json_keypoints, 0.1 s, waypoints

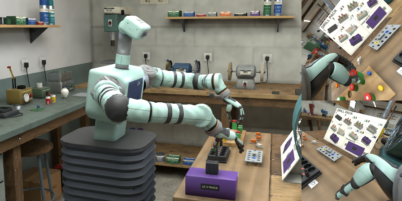R 559 -234 98, -9 50 -86, 99 17 0, 81, tips 13 -10 103, 18 89 104, 3 90 105. L 543 148 116, 0 0 -100, -100 0 0, 14, tips 13 -26 104, 18 -52 104, 3 -54 105. Base. Camera 727 -1658 542, -31 93 -18, 95 31 0
{"right": {"points": [569.1, -293.1, 201.8, 509.2, -242.2, 98.1, 608.4, -225.0, 98.1], "thumb": [12.6, -10.3, 103.3], "index": [17.8, 89.0, 104.3], "middle": [3.4, 89.5, 105.3]}, "left": {"points": [543.0, 147.9, 235.8, 525.9, 147.9, 115.8, 560.3, 147.8, 115.8], "thumb": [12.7, -26.3, 103.9], "index": [17.6, -52.4, 104.5], "middle": [3.4, -54.2, 104.8]}, "base": [0.0, 0.0, 0.000]}

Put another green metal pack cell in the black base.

{"right": {"points": [568.8, -293.4, 201.4, 509.4, -242.5, 97.4, 608.5, -225.5, 97.7]}, "left": {"points": [534.5, 86.0, 237.5, 524.7, 85.8, 117.5, 544.7, 85.6, 117.5], "thumb": [14.1, -42.6, 98.5], "index": [16.9, -42.3, 101.0], "middle": [3.3, -48.6, 102.6]}}
